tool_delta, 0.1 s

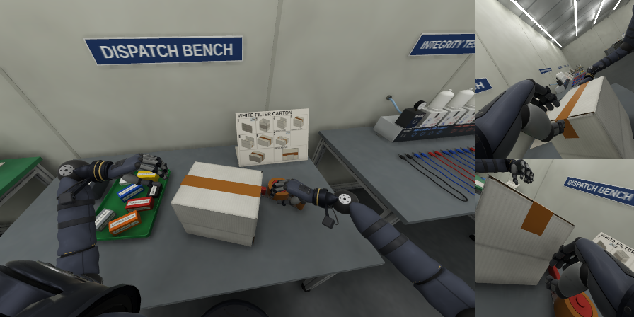R 154 533 359, -53 82 19, -65 -55 52, 21, tips 16 32 123, 21 66 125, 4 69 125, -12 71 122, -28 72 110. L -250 391 335, 71 69 8, -67 71 -21, 26, tips 15 -27 123, 21 -67 125, 4 -68 125, -12 -70 122, -27 -73 110. Base. Head 16 42. Camera 1414, 0 67 75, 100 0 0

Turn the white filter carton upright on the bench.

R519497498490507486510t499492502i500503501m500501500r500500500l500500500 L497538513503510512504t499503501i500497500m500499500r500500500l500500500 B500500500 E499500
